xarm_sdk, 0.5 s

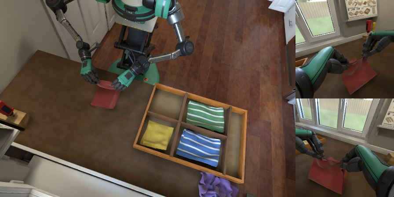R 582 -46 845, 23 56 -80, 93 12 35, 0, tips 17 38 126, 22 50 126, 4 47 125, -13 47 122, -27 49 109. L 570 57 846, 23 -57 -79, -93 12 -35, 0, tips 16 -39 125, 22 -51 126, 4 -49 126, -13 -47 122, -28 -49 109. Base. Camera 1083 360 1764, -47 -8 -88, -30 95 7
right.set_servo_cartesian([582.3, -45.7, 845.0, 156.2, -29.5, 109.5])
right.set_gripper_position(0)
right.move_thumb(16.8, 37.8, 125.8)
right.move_index(22.2, 50.1, 125.5)
right.move_middle(4.0, 46.7, 125.4)
right.move_ring(-12.7, 47.2, 121.9)
right.move_little(-27.5, 49.4, 109.5)
left.set_servo_cartesian([570.3, 57.1, 845.7, -156.2, -29.9, -109.8])
left.set_gripper_position(0)
left.move_thumb(15.7, -38.6, 125.2)
left.move_index(21.9, -51.1, 125.9)
left.move_middle(4.0, -49.4, 126.2)
left.move_ring(-12.7, -46.9, 121.9)
left.move_little(-27.8, -49.0, 109.0)
base.move(0.0, 0.0, 0.0)

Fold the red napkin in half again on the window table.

right.set_servo_cartesian([611.2, -43.8, 831.1, 168.1, -32.4, 103.4])
right.set_gripper_position(4)
right.move_thumb(18.3, 67.8, 112.9)
right.move_index(19.2, 35.1, 119.2)
right.move_middle(4.9, 39.9, 121.7)
right.move_little(-27.4, 49.9, 109.4)
left.set_servo_cartesian([598.6, 58.8, 831.9, -167.4, -32.7, -103.8])
left.move_thumb(18.4, -70.6, 109.8)
left.move_index(18.8, -31.2, 116.7)
left.move_middle(4.5, -39.9, 121.2)
left.move_ring(-12.6, -46.7, 121.8)
left.move_little(-27.8, -49.5, 109.0)
base.move(0.1, 0.0, 0.0)
